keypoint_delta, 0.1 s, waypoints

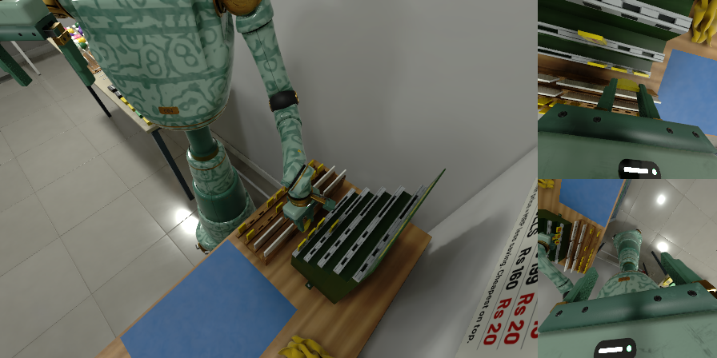R -388 244 400, 0 100 0, -100 0 3, 110. L 92 714 331, 17 97 -17, -70 0 -72, 35. Base. Camera 959, -3 82 57, 100 3 0

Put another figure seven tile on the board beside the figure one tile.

R500500500 L528492482525500526477501476 B500500500
